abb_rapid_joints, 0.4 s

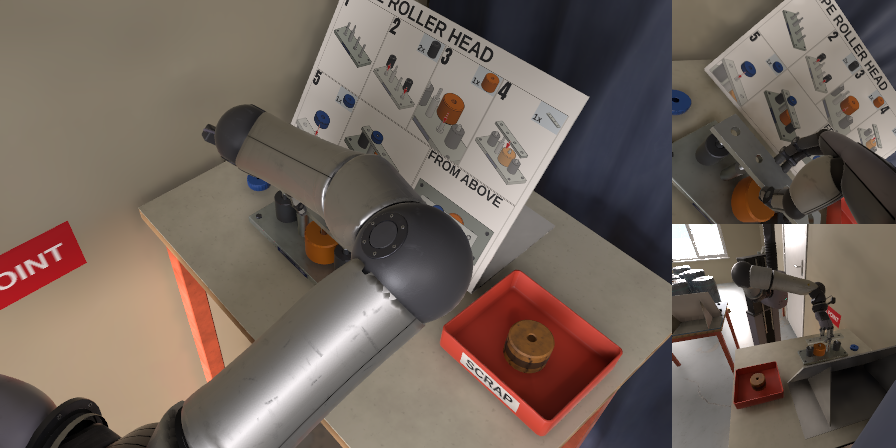R joints 133 40 49 111 -101 -74 100, 523 -152 102, 0 0 -100, 84 -55 0, 26, tips 13 20 104, 20 59 105, 6 59 105, -8 36 46. Torso joints 664. Base. Camera -60 -356 747, 64 19 -75, 28 -96 0
MoveAbsJ [133.2,39.9,49.2,110.7,-101.3,-73.7,99.7], vmax, fine, tool0;
g_MoveTo 26.5;
Set_thumb [12.8,19.6,104.3];
Set_index [19.6,58.7,105.1];
Set_middle [5.5,58.6,104.7];
Set_ring [-8.3,35.8,46.5];
Set_torso [664.2];
Set_base [0.0,0.0,0.0];

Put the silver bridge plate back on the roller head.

MoveAbsJ [132.9,40.3,48.9,111.3,-102.2,-72.8,100.1], vmax, fine, tool0;
g_MoveTo 11.8;
Set_thumb [14.9,42.5,97.3];
Set_index [18.9,46.4,102.0];
Set_middle [5.0,47.2,100.8];
Set_ring [-8.3,35.3,46.8];
Set_base [-0.1,-0.1,0.0];
